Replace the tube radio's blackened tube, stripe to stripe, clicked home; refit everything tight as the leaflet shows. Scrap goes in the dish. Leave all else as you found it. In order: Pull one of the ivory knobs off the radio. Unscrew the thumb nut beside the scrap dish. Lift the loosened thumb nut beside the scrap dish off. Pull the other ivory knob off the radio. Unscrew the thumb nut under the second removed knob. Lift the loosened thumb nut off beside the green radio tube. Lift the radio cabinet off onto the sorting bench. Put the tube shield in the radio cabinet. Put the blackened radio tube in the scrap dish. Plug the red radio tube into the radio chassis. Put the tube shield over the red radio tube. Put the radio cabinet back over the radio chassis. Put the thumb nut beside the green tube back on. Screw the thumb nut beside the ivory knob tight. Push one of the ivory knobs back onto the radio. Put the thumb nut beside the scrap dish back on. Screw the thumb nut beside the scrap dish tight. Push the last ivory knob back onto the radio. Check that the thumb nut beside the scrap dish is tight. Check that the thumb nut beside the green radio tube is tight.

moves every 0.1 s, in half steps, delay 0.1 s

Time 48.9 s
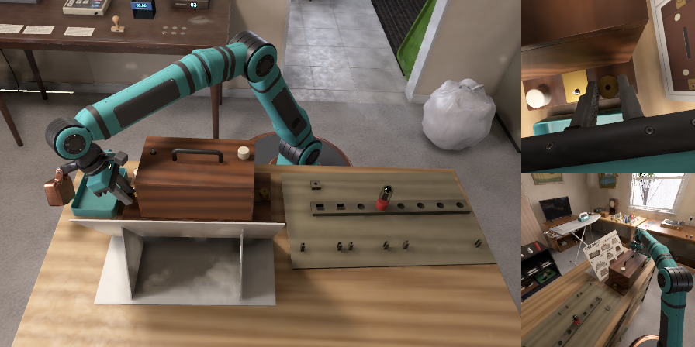C546 R424725437546589501503500400025

R503524500
hold
hold
R501500502
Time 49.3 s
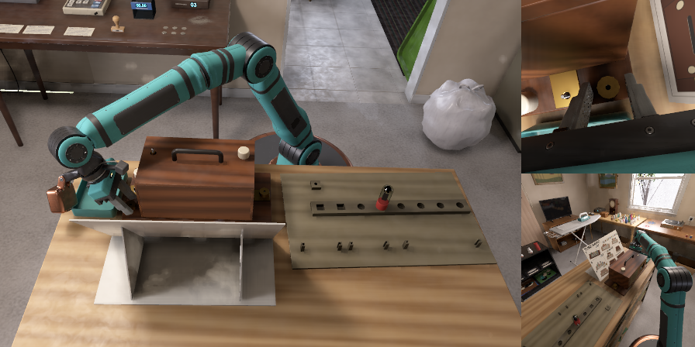C546 R424731436546589501501500400042

hold
hold
hold
R502470503
R501440504500496503500
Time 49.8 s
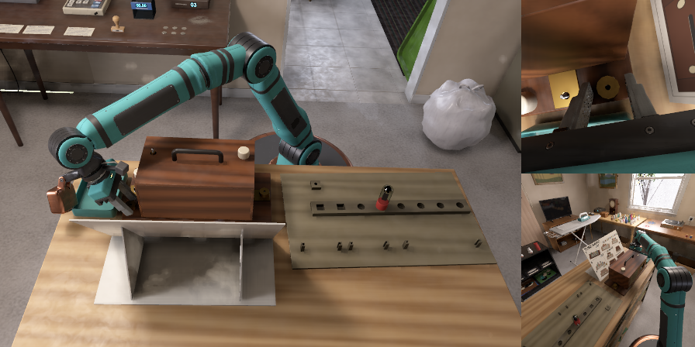C546 R424731436546589501501500400042

R499398516496478508500
R496368528493456518500
R493346540491436524500
R493336548489422528500
